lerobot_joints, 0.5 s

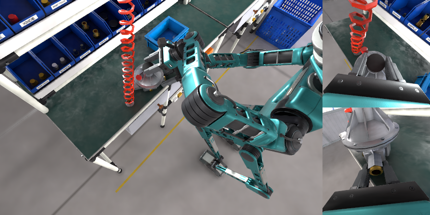R joints 46 -4 -56 78 -143 40 0, 536 211 202, 48 78 -39, 85 -52 0, 39. L joints 124 32 -126 101 -115 85 110, 571 269 337, 57 55 -62, 69 -72 0, 49. Torso joints 7. Camera 244 586 944, 24 -32 -91, -74 -67 4
{"right_j1.pos": 46.4, "right_j2.pos": -3.5, "right_j3.pos": -55.8, "right_j4.pos": 77.5, "right_j5.pos": -143.4, "right_j6.pos": 39.7, "right_j7.pos": 0.4, "right_grip.pos": 41, "left_j1.pos": 123.7, "left_j2.pos": 32.5, "left_j3.pos": -125.7, "left_j4.pos": 100.7, "left_j5.pos": -115.4, "left_j6.pos": 84.9, "left_j7.pos": 110.2, "left_grip.pos": 52, "t1.pos": 6.9}

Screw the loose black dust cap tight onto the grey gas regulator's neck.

{"right_j1.pos": 46.5, "right_j2.pos": -3.5, "right_j3.pos": -55.8, "right_j4.pos": 77.4, "right_j5.pos": -142.9, "right_j6.pos": 39.5, "right_j7.pos": 0.2, "right_grip.pos": 0, "left_j1.pos": 124.9, "left_j2.pos": 51.9, "left_j3.pos": -124.2, "left_j4.pos": 112.7, "left_j5.pos": -125.8, "left_j6.pos": 61.2, "left_j7.pos": 83.3, "left_grip.pos": 41, "t1.pos": 7.1}
